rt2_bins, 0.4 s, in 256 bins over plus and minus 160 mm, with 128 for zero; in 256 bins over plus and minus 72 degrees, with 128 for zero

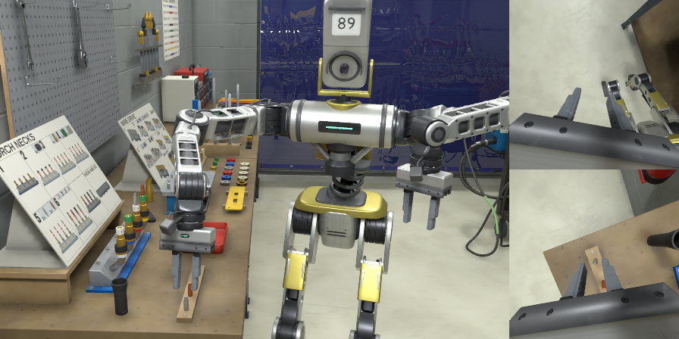R 624 -247 76, 25 3 -97, 13 -99 0, 29. L 375 223 183, 0 0 -100, -46 -89 0, 47. Base. Camera 1493 156 618, -92 -27 -29, -28 96 1

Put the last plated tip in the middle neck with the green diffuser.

0 128 129 125 128 128 128 189 128 128 128 128 128 128 145 128 128 128
